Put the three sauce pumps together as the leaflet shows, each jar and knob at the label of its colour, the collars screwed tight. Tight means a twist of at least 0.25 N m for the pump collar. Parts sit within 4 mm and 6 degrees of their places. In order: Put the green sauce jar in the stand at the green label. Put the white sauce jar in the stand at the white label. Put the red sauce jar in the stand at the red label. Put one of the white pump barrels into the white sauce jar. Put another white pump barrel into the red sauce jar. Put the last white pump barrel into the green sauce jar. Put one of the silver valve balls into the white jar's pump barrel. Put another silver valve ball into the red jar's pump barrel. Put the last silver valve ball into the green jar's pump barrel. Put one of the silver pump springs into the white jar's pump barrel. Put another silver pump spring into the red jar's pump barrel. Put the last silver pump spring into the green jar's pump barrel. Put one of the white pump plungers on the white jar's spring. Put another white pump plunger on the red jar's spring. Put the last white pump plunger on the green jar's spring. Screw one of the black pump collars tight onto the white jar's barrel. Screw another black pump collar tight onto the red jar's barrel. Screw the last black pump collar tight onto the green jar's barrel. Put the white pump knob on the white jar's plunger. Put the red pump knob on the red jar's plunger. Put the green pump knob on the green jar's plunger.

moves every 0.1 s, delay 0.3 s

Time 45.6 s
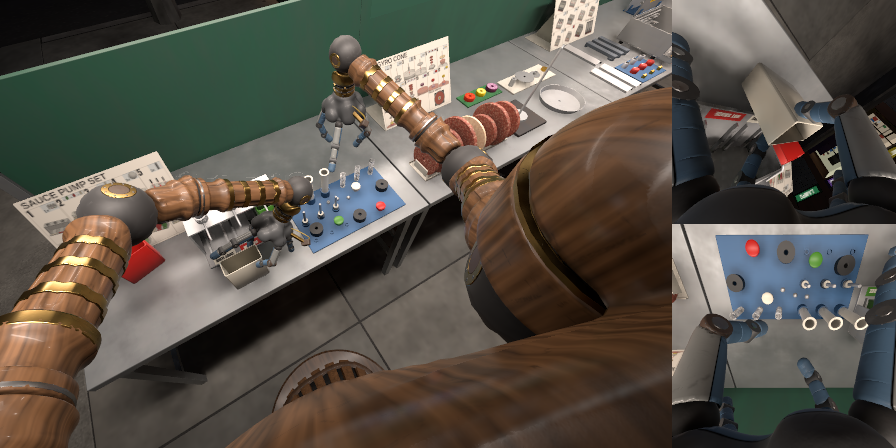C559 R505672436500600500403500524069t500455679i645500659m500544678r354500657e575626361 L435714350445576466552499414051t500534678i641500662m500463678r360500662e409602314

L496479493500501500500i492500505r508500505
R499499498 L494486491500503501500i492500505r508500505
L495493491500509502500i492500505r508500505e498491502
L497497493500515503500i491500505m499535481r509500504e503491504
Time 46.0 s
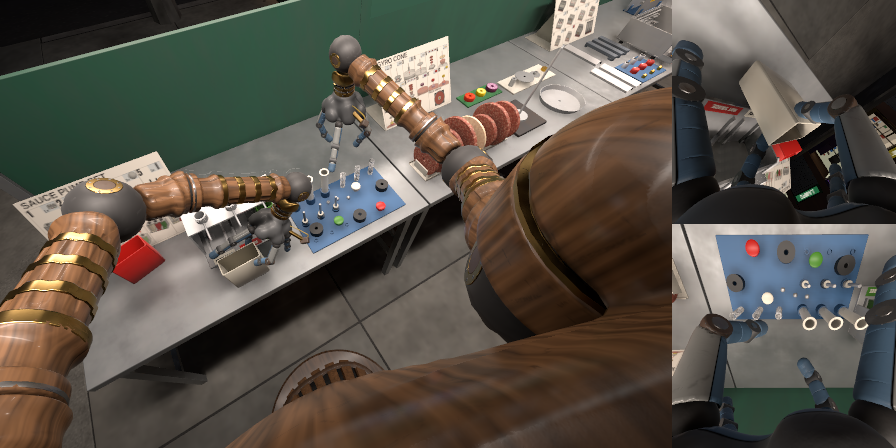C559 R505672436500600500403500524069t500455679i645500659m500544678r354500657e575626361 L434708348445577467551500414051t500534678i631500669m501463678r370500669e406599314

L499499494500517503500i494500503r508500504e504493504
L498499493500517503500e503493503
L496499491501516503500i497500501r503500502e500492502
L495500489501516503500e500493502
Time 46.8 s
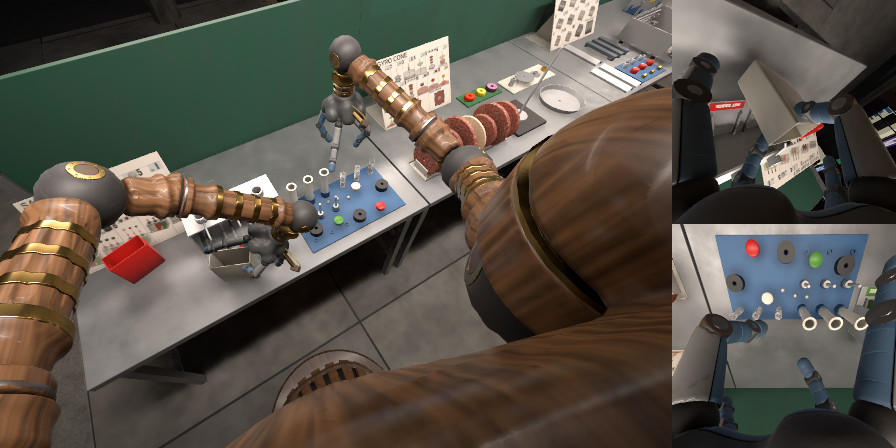C559 R505672436500600500403500524069t500455679i645500659m500544678r354500657e574626361 L430706343432573493514503401051t500534678i617500676m501463678r384500677e402591315

L494499488500516503500
L494499487500516503500
L493499488501517503500
L493500488501517503500e492499497
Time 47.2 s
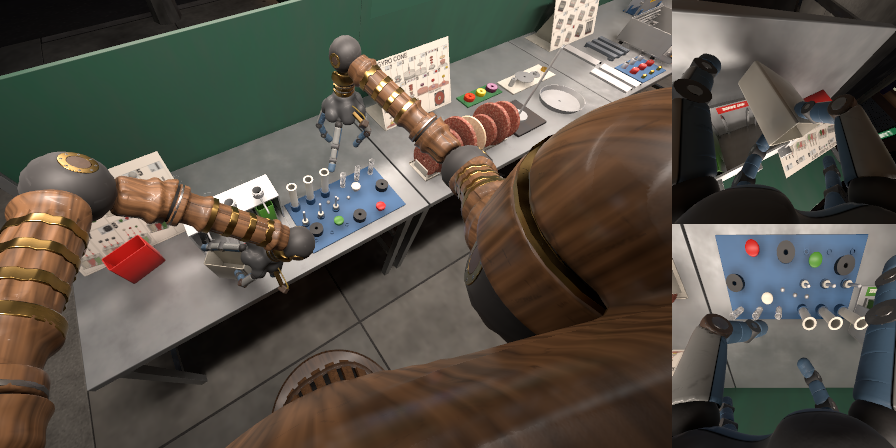C559 R505672436500600500403500524069t500455679i645500659m500544678r354500657e575626361 L428706339430570515483504402051t500534678i616500677m500463678r384500677e401586316

L494499488501517503500e487504494
L494499488501516503500e490501496
L493500488501516503500e490500496
L493500489501517503500e485502493
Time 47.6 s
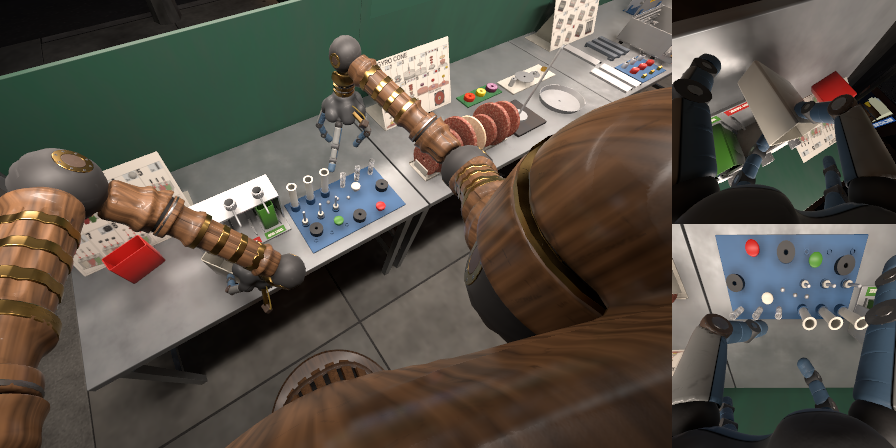C559 R505672436500600500403500524069t500455679i645500659m500544678r354500657e574626361 L425705335434567534457504410051t500534678i616500677m500463678r384500677e399585315

L494500490501517503500e473512484
L495500491501517503500e460523472
L496500493501517502500e452528462
L496501494501517502500e450529454
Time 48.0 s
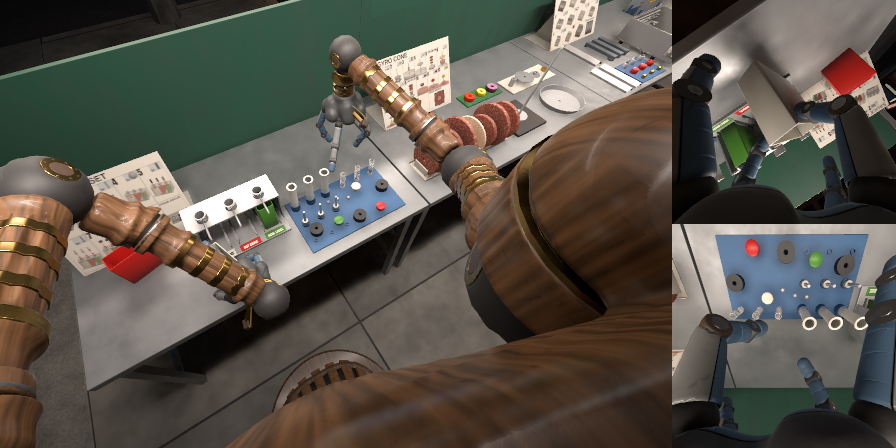C559 R505672436500600500403500524069t500455679i645500659m500544678r354500657e575626361 L423705331443564551435502424051t500534678i616500677m500463678r384500677e393586313

L495502493501513502500e456529452
L495502491502509502500e464527454
L495508491502505501500e473529456
L495514491e480530458
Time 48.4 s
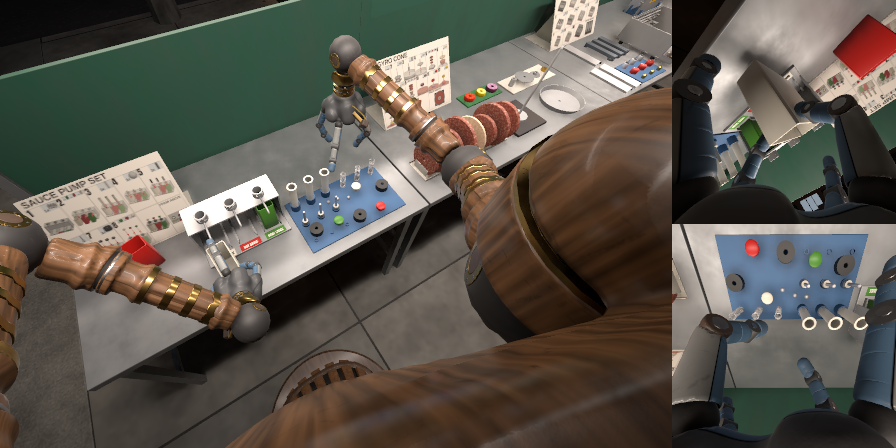C559 R505672436500600500403500524069t500455679i645500659m500544678r354500657e575626361 L422706329455563564418499443051t500534678i616500677m500463678r384500677e374597297

L497511494e488522470
L499505498e493512483
hold
hold
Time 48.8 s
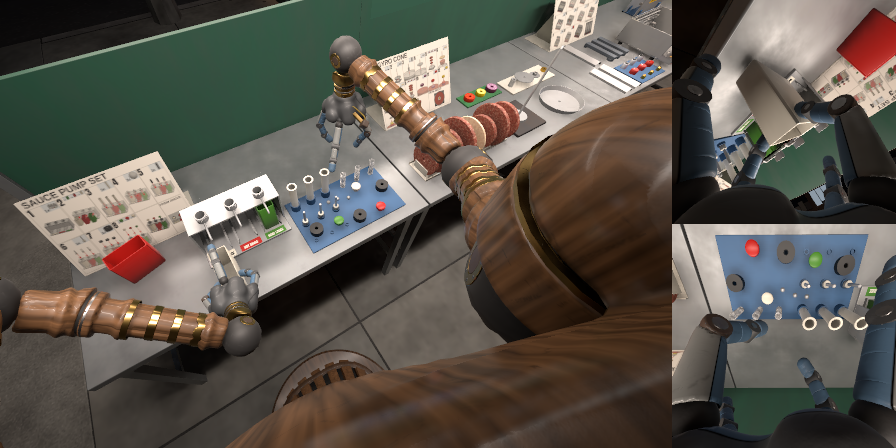C559 R505672436500600500403500524069t500455679i645500659m500544678r354500657e575626362 L420710326458562567415499448051t500534678i616500677m500463678r384500677e362610278

L499499498501500500500
Lm500535481
hold
L499499499501501500500
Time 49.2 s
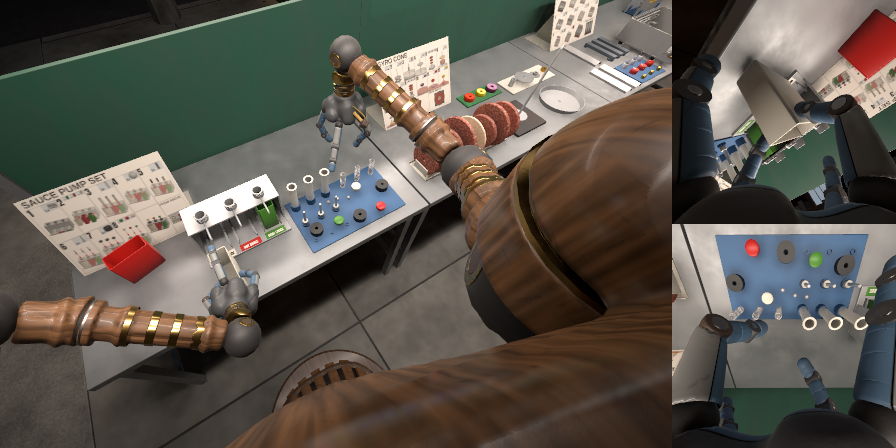C559 R505672436500600500403500524069t500455679i645500659m500544678r354500657e575626362 L420711326459561567415499448051t500534678i616500677m500463678r384500677e361614273

L497501503502502501500e498503494
L494503506503502502500e496507488
L492503509
L491503512
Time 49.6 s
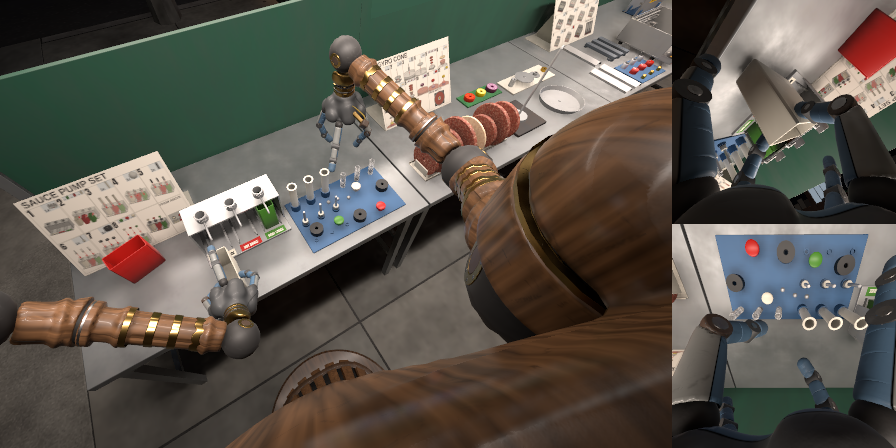C559 R505672436500600500403500524069t500455679i645500659m500544678r354500657e575626362 L419711326459561568414500449051t500534678i616500677m500463678r384500677e361613273

L491503513499500499500
L492502513497500498500
L492498513496500498500
L492495512496500498500
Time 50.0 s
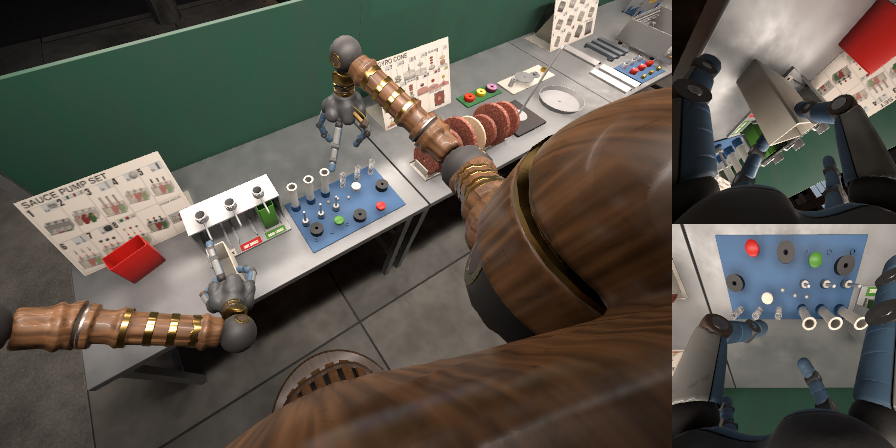C559 R505672436500600500403500524069t500455679i645500659m500544678r354500657e575626362 L416713332459559570414500450051t500534678i616500677m500463678r384500677e359615270

L494496507
L497497503499500499500
hold
hold
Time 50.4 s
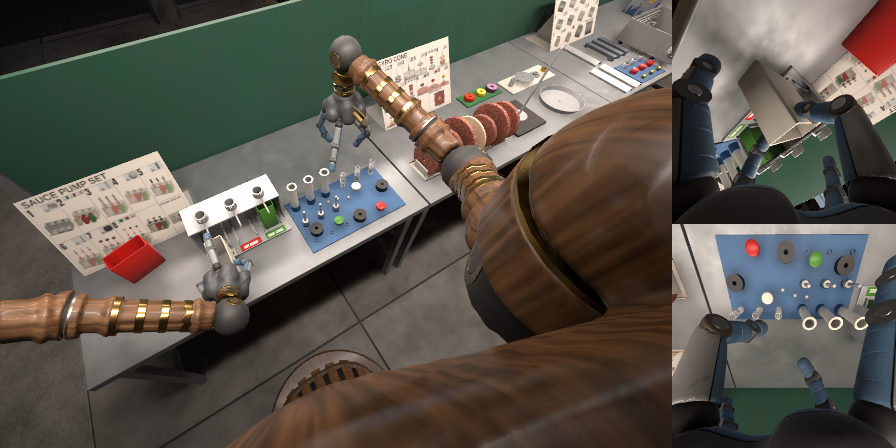C559 R505672436500600500403500524069t500455679i645500659m500544678r354500657e575626362 L413713337461564566414499450051t500534678i616500677m500463678r384500677e357610270

hold
L495498506498500498500
L490496514496500497500e494483504
L487496519496500498500e495482506
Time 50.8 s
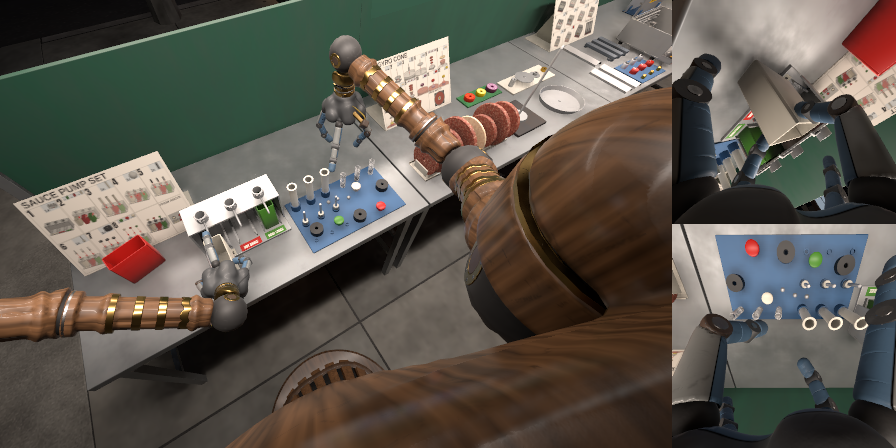C559 R505672436500600500403500524069t500455679i645500659m500544678r354500657e575626362 L412712338461565566414499450051t500534678i616500677m500463678r384500677e356609270

L486498521
L484498525499500499500e495499492
L482499527e495504489
L481500527e498499498
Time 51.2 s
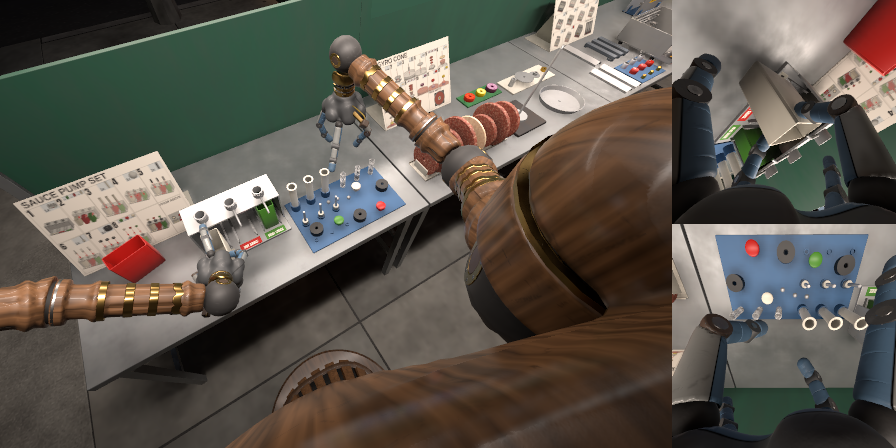C559 R505672436500600500403500524069t500455679i645500659m500544678r354500657e575626362 L409711344463569563414499450051t500534678i616500677m500463678r384500677e354603272

L482499527e500493505
L484499524e501492507
L487499520
L489499516
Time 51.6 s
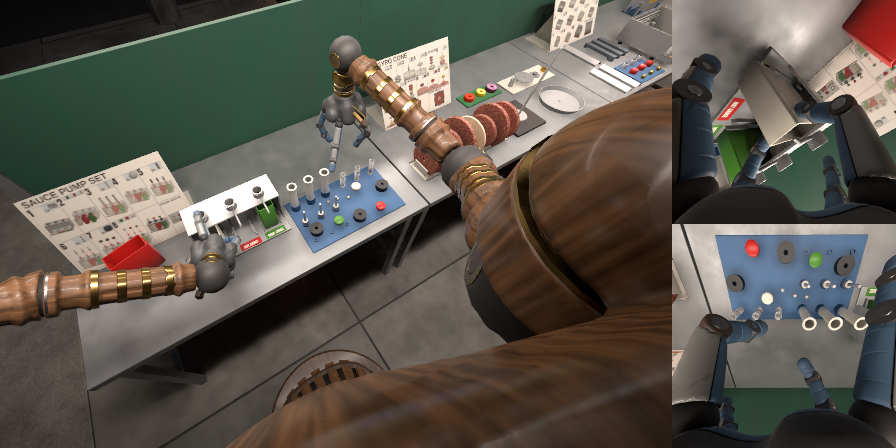C559 R505672436500600500403500524069t500455679i645500659m500544678r354500657e575626362 L401711356463570562414499449051t500534678i616500677m499463678r384500677e353603270

L491499513t500477489m500536480
L495499507
L497499502
hold
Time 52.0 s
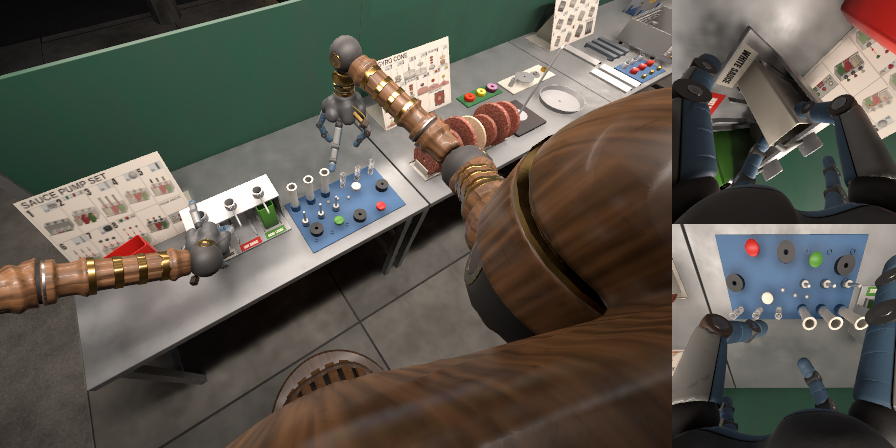C559 R505672436500600500403500524069t500455679i645500659m500544678r354500657e575626361 L395711365464570562414500450051t500534678i616500677m500463678r384500677e353600272

hold
L500500499
hold
Lt500482491m500528486
Lt500494497m500510496
Lt500501500m500499500
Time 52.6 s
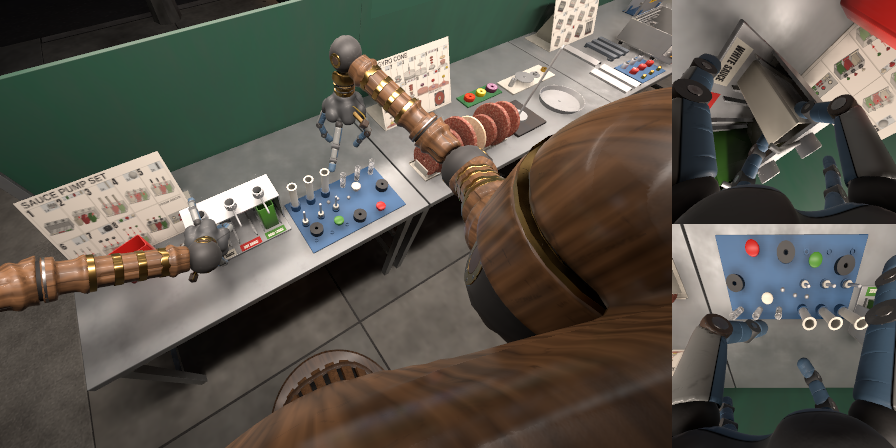C559 R505672436500600500403500524069t500455679i645500659m500544678r354500657e575626362 L394711368464570562414500449051t500534678i616500677m500463678r384500677e353600273

Lt500501500m500499500
Lt500501500m500499500
Lt500502500m500498500
L501499498t500507500i506500497m500495500r494500497
L504492493t500508500i516500491m500493500r483500491
L507484488i517500491m500495500r477500486
L506478487i516500490m500499500e494486499
L504475489i514500490r486500490
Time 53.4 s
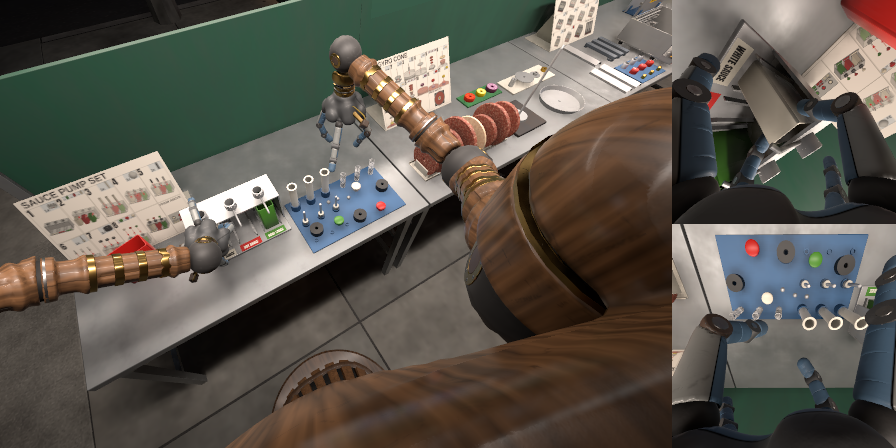C559 R505672436500600500403500524069t500455679i645500659m500544678r354500657e575626361 L395711367464570562414500450063t500540678i618500676m500458678r381500676e354600272

L497474492i512500491r491500493
L489476495499501500500t500504500i509500493m500496500r494500495
L486484497499505500500t500509500m500490500
L486493496499510500500t500509500
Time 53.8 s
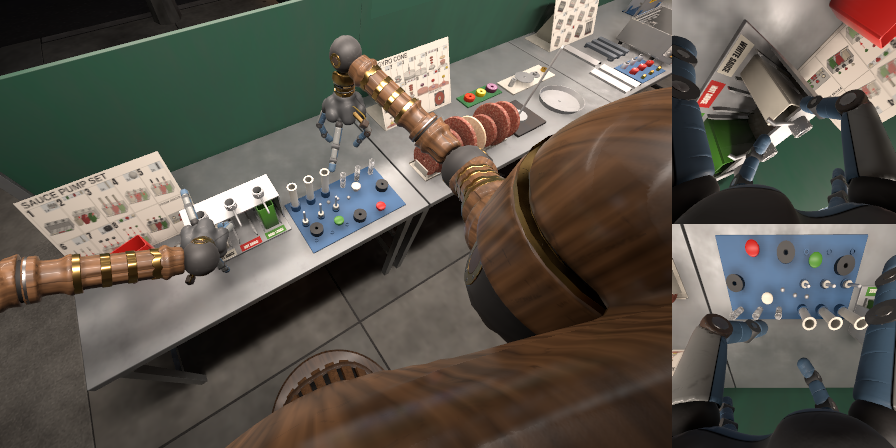C559 R505672436500600500403500524069t500455679i645500659m500544678r354500657e575626362 L397702363464570562414500450070t500545679i637500665m500455678r360500663e351595271

L478497492499513500500i501500499r498500498e483475479
L470497489499515499500e479477466
L465497488499517499500e478482456
L462497487499518500500r497500497
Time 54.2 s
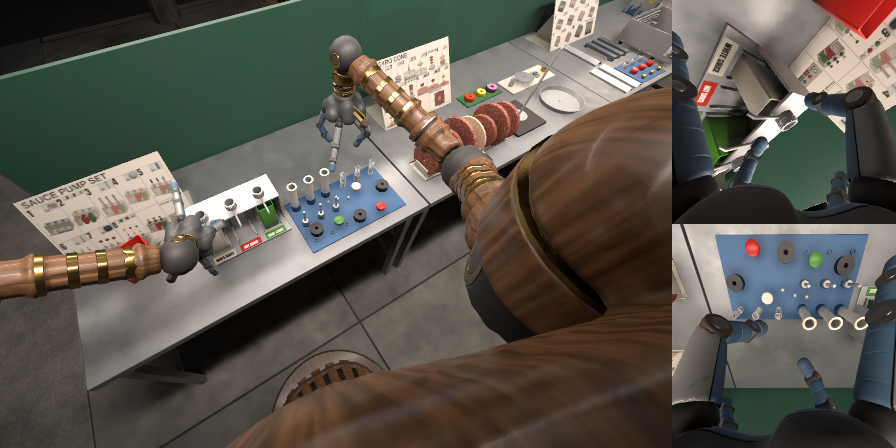C559 R505672436500600500403500524069t500455679i645500659m500544678r354500657e575626361 L392695362468570564410499457085t500552679i645500658m500448679r356500660e345586266

L460496488499518500500
L461496490499518499500
L462497490498518499500r496500496
L462496490498518500500
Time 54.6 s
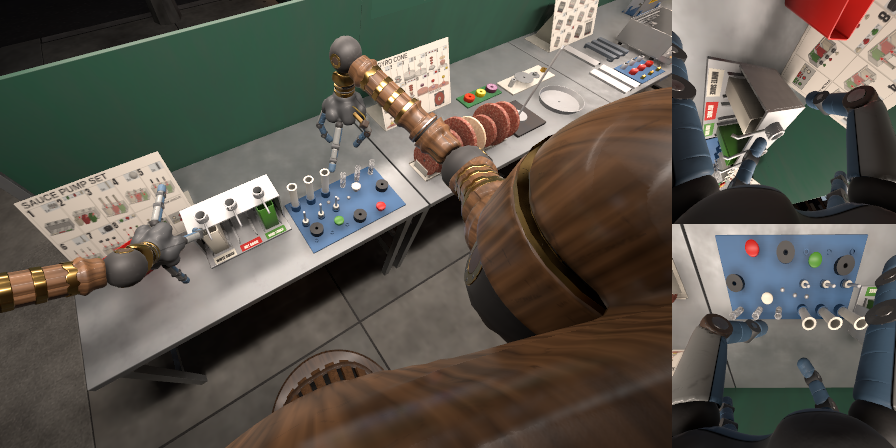C559 R506672436500600500403500524069t500455679i645500659m500544678r354500657e576626362 L376694357487572568401498484090t500555679i646500658m500445678r356500660e337576250

L461496490499518500500
L460497490499518499500
L461497490498518499500
L461497491498518500500
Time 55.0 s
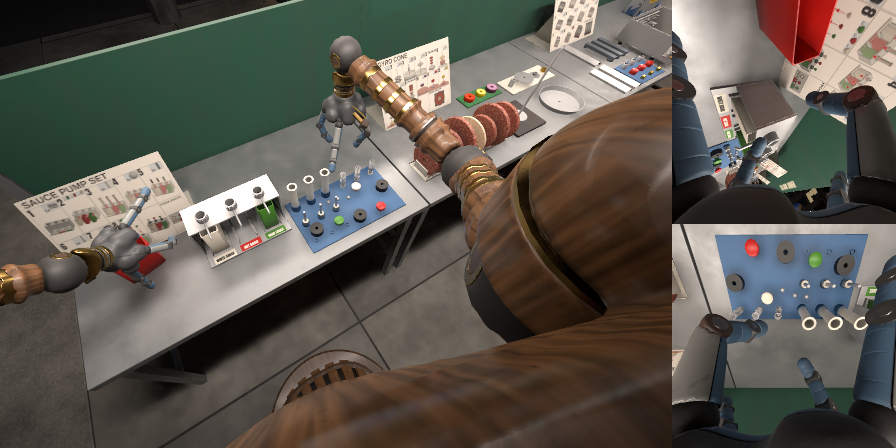C559 R505673436500600500403500524069t500455679i645500659m500544678r354500657e575626362 L359693353506573568401497511090t500555679i646500658m500445678r357500660e333565239

Re497498503 L462497491499518500500e499512496
L464497491499517500500e500517498
L470498492498516500500e502516506
L478498494498515500500
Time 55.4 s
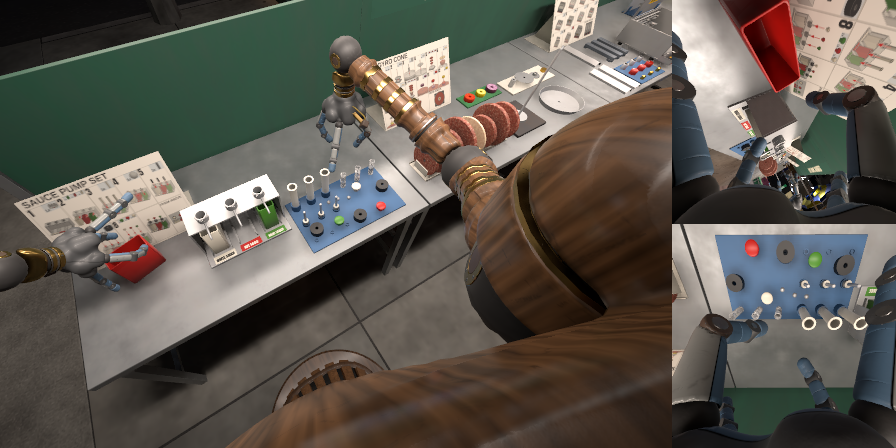C559 R505672436500600500403500524069t500455679i645500659m500544678r354500657e576626362 L342692349525575562408499539090t500555679i646500658m500445678r357500660e332563233

L486499496499514500500
L489501497499513500500e504522513
L485506496499508501500e504527506
L480512494e504529504
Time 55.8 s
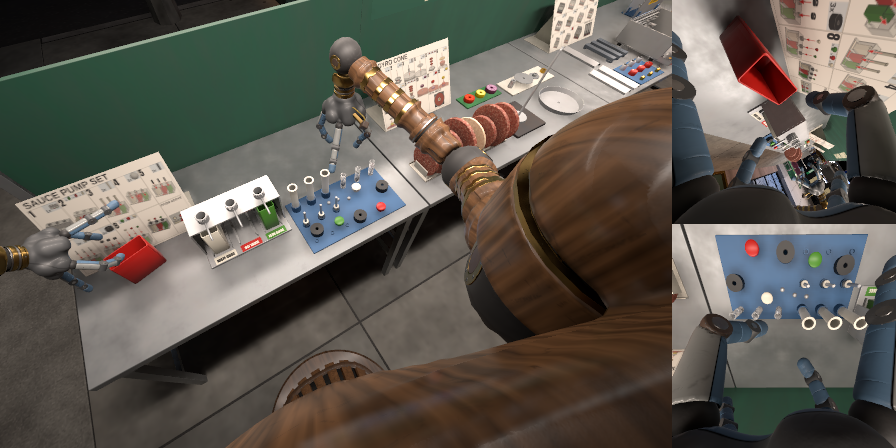C559 R506673436500600500403500524069t500455679i645500659m500544678r354500657e576626362 L330693345539576552420500560090t500555679i646500658m500445678r357500660e332570233

L483519494
L491523496
L498515499
L501505500
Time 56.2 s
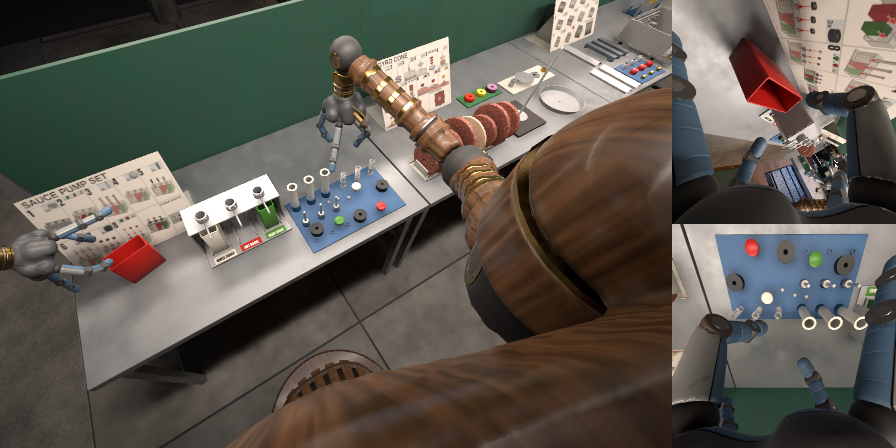C559 R506672436500600500403500524069t500455679i645500659m500544678r354500657e576626362 L323696343543577547427500568090t500555679i646500658m500445678r357500660e333579235

hold
hold
hold
R501499499
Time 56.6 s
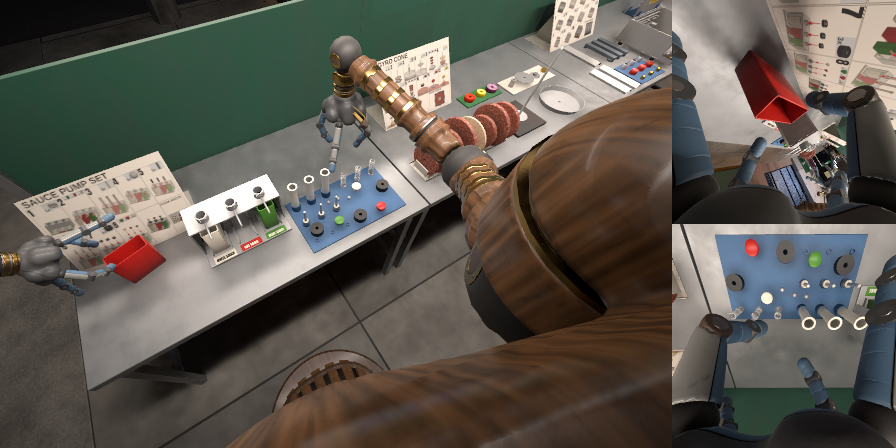C559 R506672436500600500403500524069t500455679i645500659m500544678r354500657e576626362 L321702343544577547427500568090t500555679i646500658m500445678r357500660e335586236

hold
hold
L502498500
hold
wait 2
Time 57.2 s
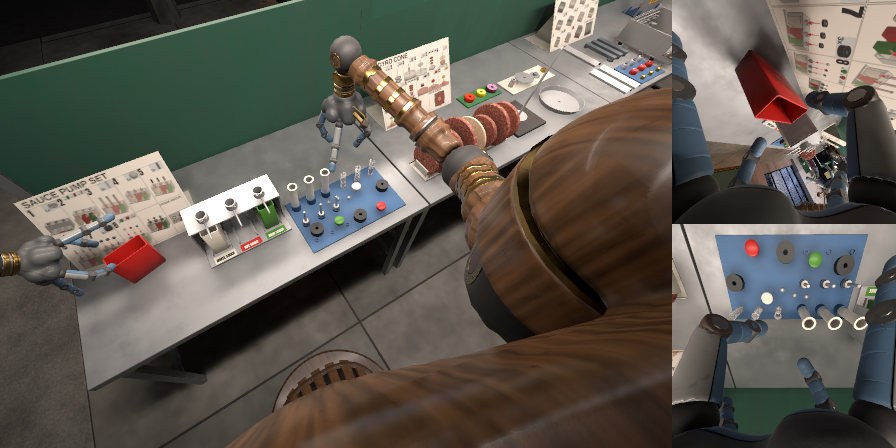C559 R506672436500600500403500524069t500455679i645500659m500544678r354500657e576626362 L321702343543577547426500568090t500555679i646500658m500445678r357500660e335586236

L503506498
L505513497
L505518497500500499500
L503520498t500498500m500502500r497500498
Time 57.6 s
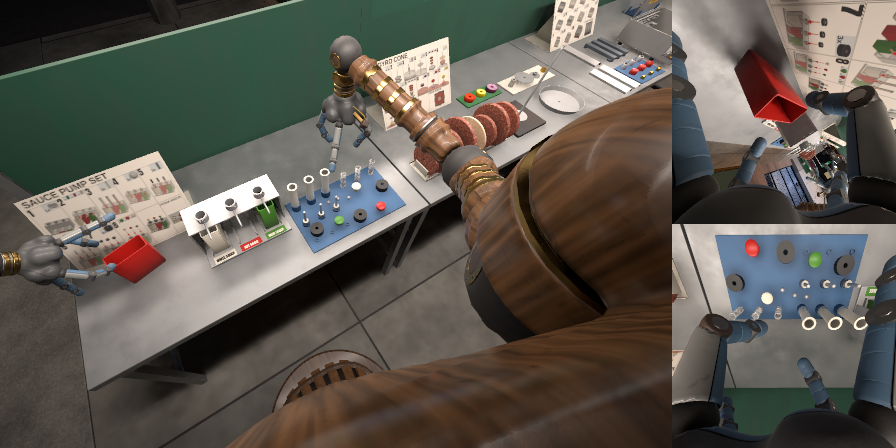C559 R506672436500600500403500524069t500455679i645500659m500544678r354500657e576626362 L321702343543577547426500568090t500555679i646500658m500445678r357500660e335585236

L502521499t500492500m500508500
L503519500t500489500m500511500
L502510500t500489500m500511500
Lt500489500m500511500
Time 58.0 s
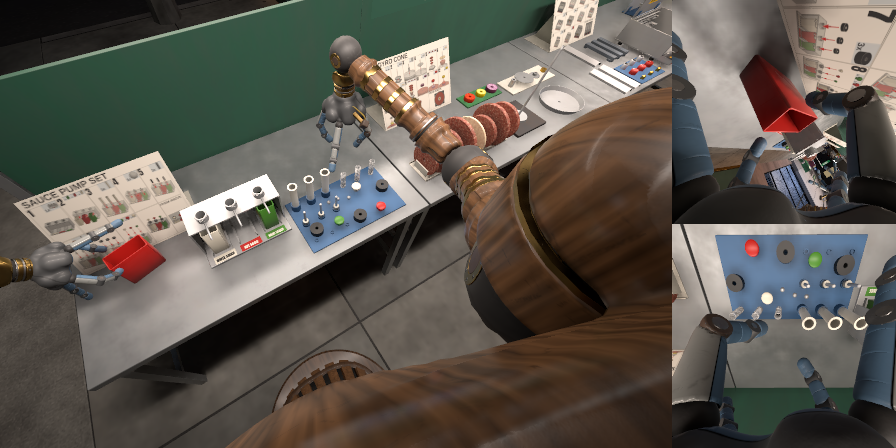C559 R506672436500600500403500524069t500455679i645500659m500544678r354500657e576626362 L323711342544576547426501568088t500553679i646500658m500446678r355500659e337592238

Lt500489500m500511500
L501499498t500499500m500501500
Lt500494497i497500503m500510496r503500503
Lt500485492i493500506m501523489r507500506
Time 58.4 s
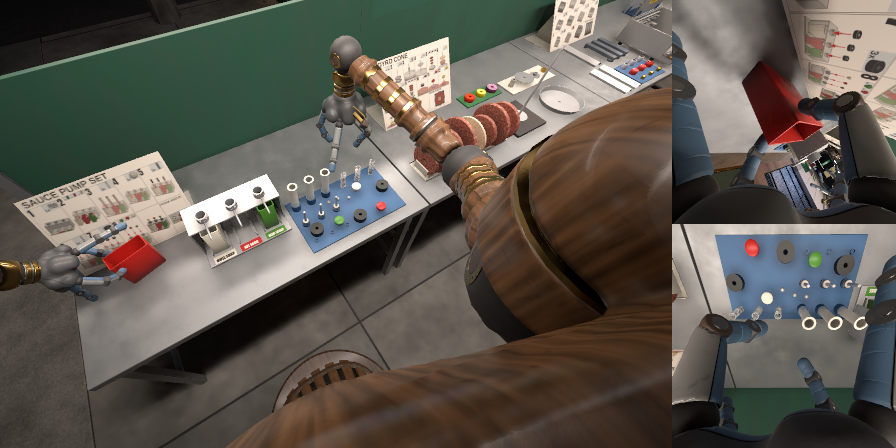C559 R506672436500600500403500524069t500455679i645500659m500544678r354500657e576626362 L323715342544576547427501568060t500539679i646500658m500460679r354500658e339597239

Lt500475488i493500506m500535482r508500506
Lt500476488i492500506m500534482r508500506
L501496499i492500506r508500506
L502485498i492500506r508500505
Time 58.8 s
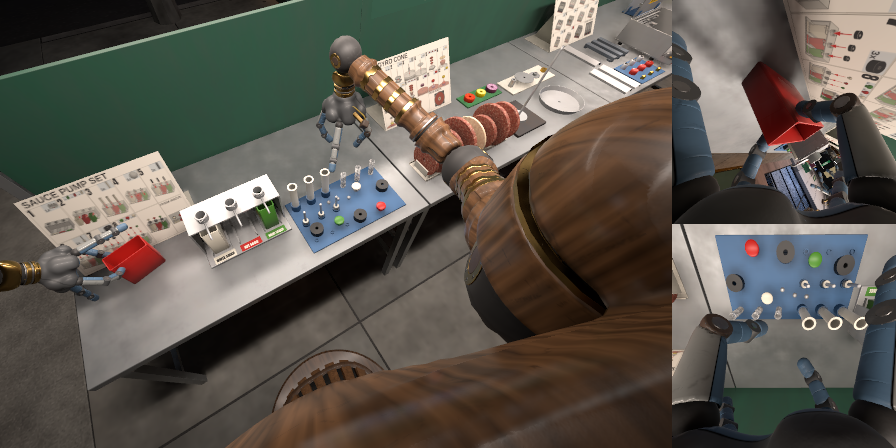C559 R506672436500600500403500524069t500455679i645500659m500544678r354500657e576626362 L323715342544576547426501568052t500536677i642500661m500464677r358500661e339597239

L504476497i492500505r508500505
L510477494501498500500i492500505r508500505
L516485491501496500500i492500505m499533482r508500505
L522493488501494500500i492500505r508500505
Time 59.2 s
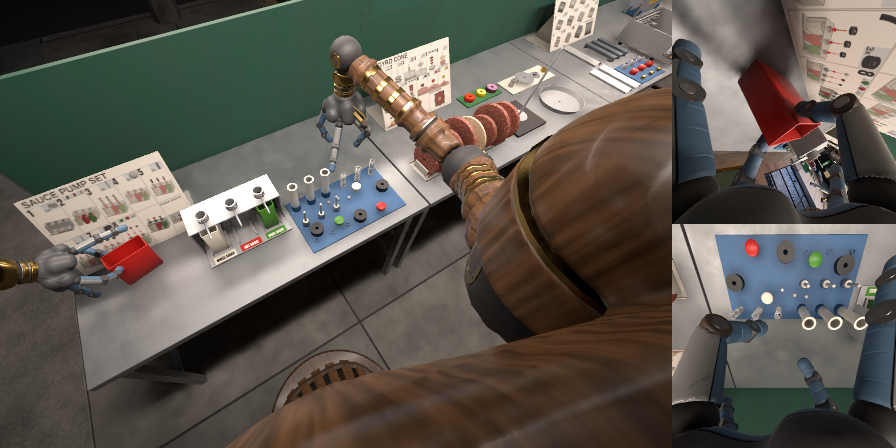C559 R506672436500600500403500524069t500455679i645500659m500544678r354500657e576626362 L323711341544577547426500568051t500535677i633500668m501464677r369500669e338594238

L528497486502492499500r509500504e494489479
L536498482503489499500
L544498477503487499500i499500500r505500502
L548497475503486499500
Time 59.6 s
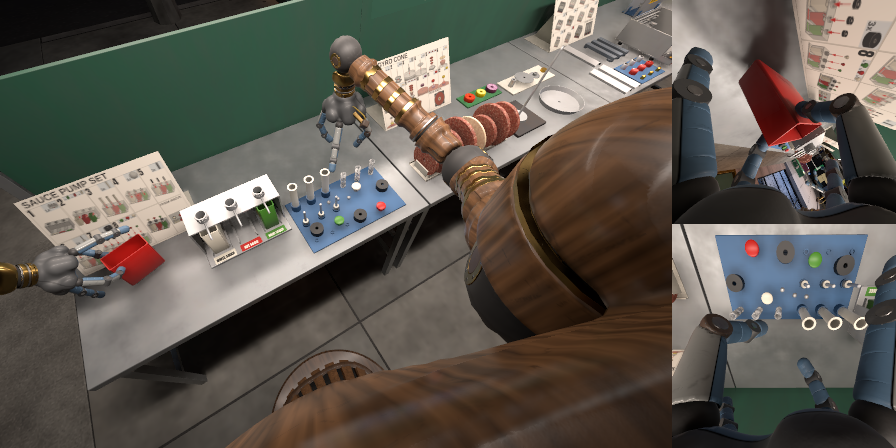C559 R506672436500600500403500524069t500455679i645500659m500544678r354500657e576626362 L331706338540576551421499562051t500535677i623500674m500464677r378500674e334585229

L549498474503486500500
L549498476503486499500i497500501m498533482
L549498479503486499500
L550499482503486499500i496500502
